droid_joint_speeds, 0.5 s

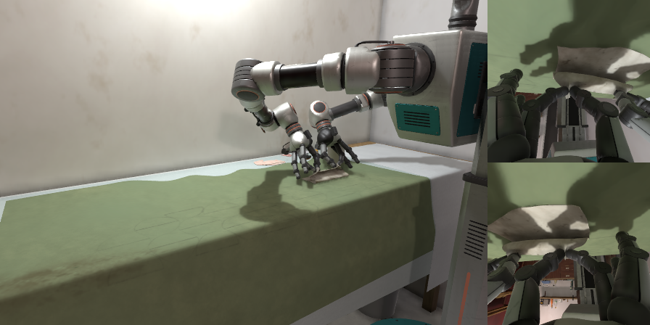R joints 78 9 -105 71 -59 83 -26, 409 42 51, -61 12 -78, -15 -99 -3, 0, tips 0 -15 144, 23 79 145, 0 3 143, -23 79 145. L joints 87 35 -117 89 -56 80 -38, 409 156 51, -60 -15 -79, 19 -98 4, 0, tips 0 10 144, 23 -77 145, 0 -7 144, -23 -81 144. Torso joints 673. Base. Camera -470 1015 382, 82 -52 -25, -53 -85 1

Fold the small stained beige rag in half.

[-0.16, -0.06, 0.00, -0.36, 0.19, 0.18, -0.14, 1.00, 0.000, 0.000, 0.000, 0.000, 0.000, 0.000, 0.000, 0.000, 0.000, 0.000, 0.000, 0.000, -0.17, -0.09, 0.00, -0.36, 0.24, 0.18, -0.08, 1.00, 0.000, 0.000, 0.000, 0.000, 0.000, 0.000, 0.000, 0.000, 0.000, 0.000, 0.000, 0.000, 0.000, 0.000, 0.000, 0.000]
